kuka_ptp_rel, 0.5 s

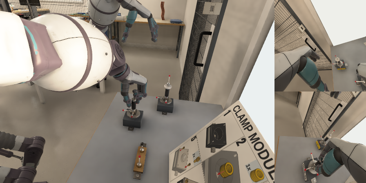R joints -18 129 51 121 74 -45 55, 713 -157 113, 0 0 -100, 93 38 0, 11, tips 22 36 153, 24 79 155, 9 56 88. L joints 120 21 -48 101 52 -115 56, 774 14 335, 0 0 -100, -100 0 0, 119, tips 21 14 152, 30 -130 154, 6 -130 154. Torso joints 287. Base. Camera 582 -694 496, 22 83 -52, 97 -24 3

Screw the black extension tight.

R: GRIP(0.0)
R: SET_thumb({thumb_x -9.1, thumb_y 14.0, thumb_z -0.7})
R: SET_index({index_x 9.9, index_y -14.4, index_z -1.8})
